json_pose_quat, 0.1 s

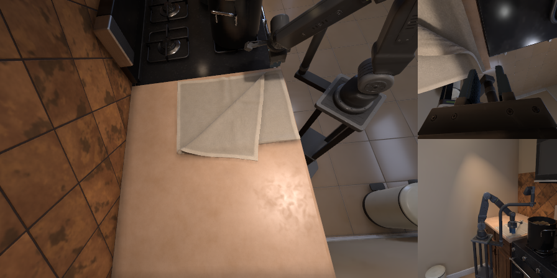R 63 -318 68, -23 -5 -97, -70 -69 20, 30. Camera 629 -67 704, -21 -33 -92, -66 74 -12
{"arm": {"position": [0.063, -0.318, 0.068], "rotation": [0.068, 0.914, -0.389, -0.095], "gripper": 0.030}}

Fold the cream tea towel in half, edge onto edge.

{"arm": {"position": [0.064, -0.318, 0.068]}}
